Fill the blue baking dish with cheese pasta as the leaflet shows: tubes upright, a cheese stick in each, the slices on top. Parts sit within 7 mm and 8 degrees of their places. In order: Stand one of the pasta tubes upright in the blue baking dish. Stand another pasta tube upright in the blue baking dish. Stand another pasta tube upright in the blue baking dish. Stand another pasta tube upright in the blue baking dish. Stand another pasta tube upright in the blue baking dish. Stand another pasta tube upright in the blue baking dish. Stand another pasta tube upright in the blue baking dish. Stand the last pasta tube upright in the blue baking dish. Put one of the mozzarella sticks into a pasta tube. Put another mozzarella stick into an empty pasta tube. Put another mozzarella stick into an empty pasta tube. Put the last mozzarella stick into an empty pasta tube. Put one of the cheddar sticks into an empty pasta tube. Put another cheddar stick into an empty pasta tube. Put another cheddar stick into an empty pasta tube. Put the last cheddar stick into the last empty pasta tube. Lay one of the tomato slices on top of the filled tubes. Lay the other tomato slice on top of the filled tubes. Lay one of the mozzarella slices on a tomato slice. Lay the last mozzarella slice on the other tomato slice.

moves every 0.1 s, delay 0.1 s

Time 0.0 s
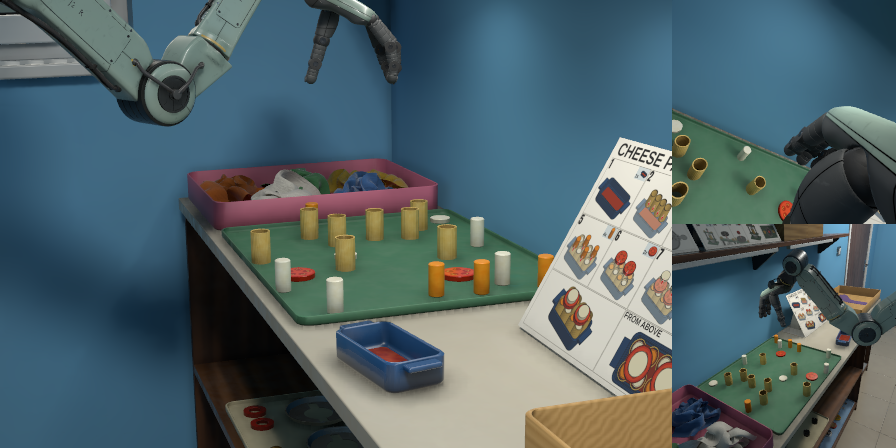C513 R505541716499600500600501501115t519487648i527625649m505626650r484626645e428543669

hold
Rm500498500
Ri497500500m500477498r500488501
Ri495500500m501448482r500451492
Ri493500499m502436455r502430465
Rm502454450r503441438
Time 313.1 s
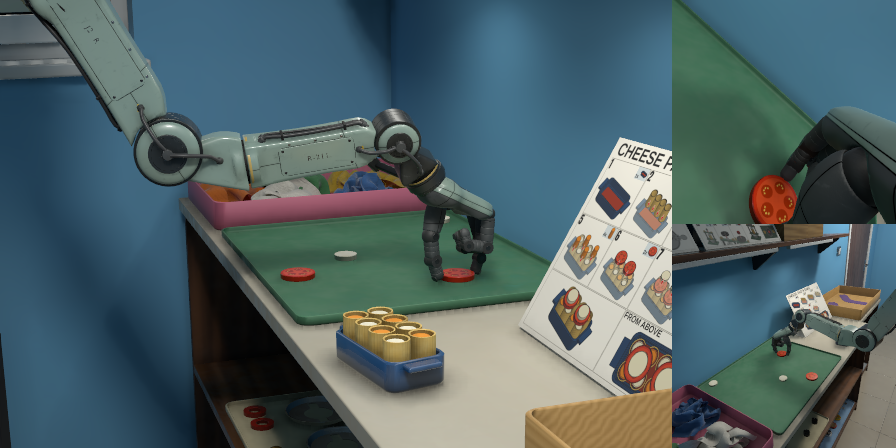C513 R547617674500600500591499542034t519518649i520589650m508552587r487549577e436562647

R500501500i500497500m500500498
hold
hold
hold
hold
R500502500
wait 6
R500502500499500501500
R500502501499500502500
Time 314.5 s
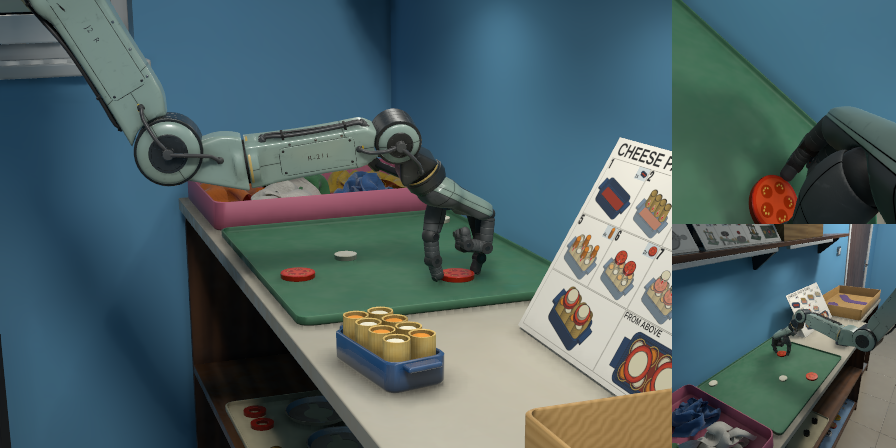C513 R547617674500600500591500542034t519518649i519589650m508552585r487549575e436562647

hold
hold
hold
R497502502
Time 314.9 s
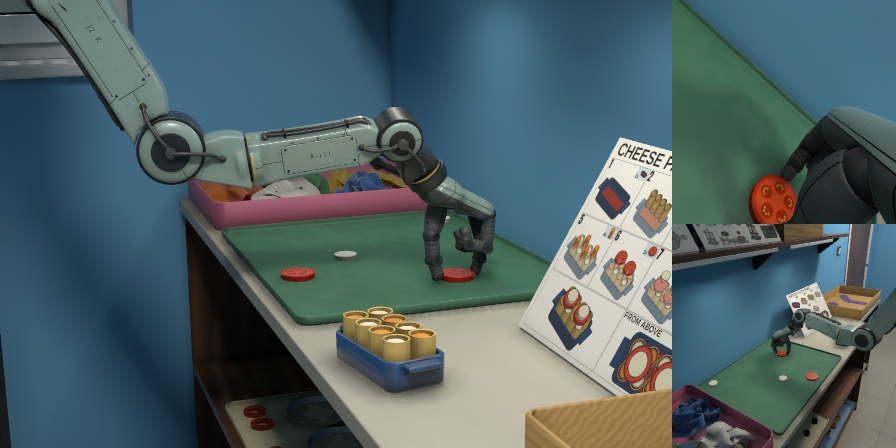C513 R547617674499600499591501542034t519518649i519589650m508552585r487549575e437562647

R493502505500499500500
R490502508500498500500
R488502510
R487502511500499501500
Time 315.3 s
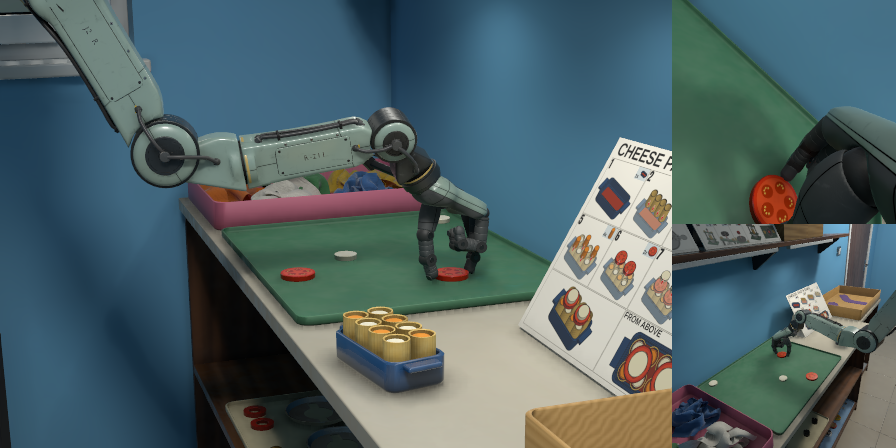C513 R544617676500600500590500543034t519518649i519590650m508552585r487549575e434563647

R487502510500499501500
R488502510500498501500
R488502510
R487502510500498501500
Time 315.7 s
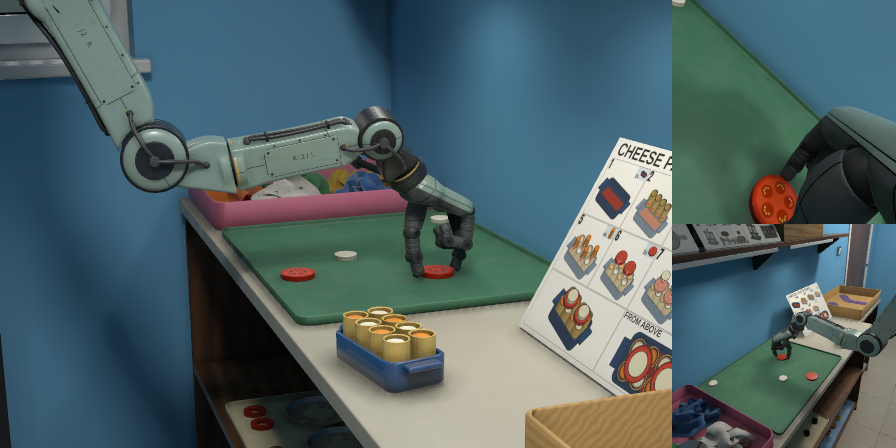C513 R539617680499600500589501545034t519518649i519590650m508552585r487549575e430565648

R487502510
R488502510500499500500
R488502510500498500500
R487501510
